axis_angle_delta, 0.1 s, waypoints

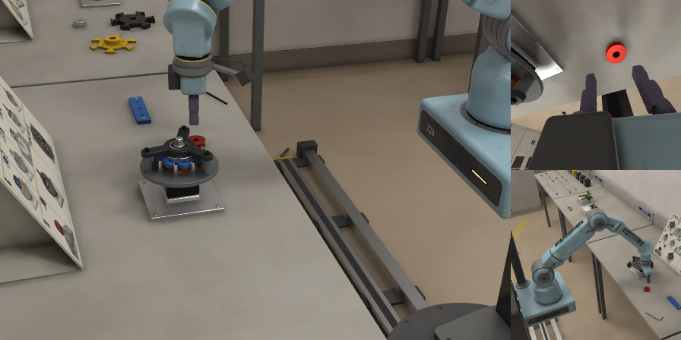R 622 -111 79, -1 0 -100, -21 -98 0, 48. Base. Camera 921 1212 743, -26 -83 -49, -96 29 2

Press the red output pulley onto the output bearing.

position: -0.4 -1.0 -2.8; rotation: -0.07 -1.00 0.07 1.5
base: 0.0 0.0 0.0
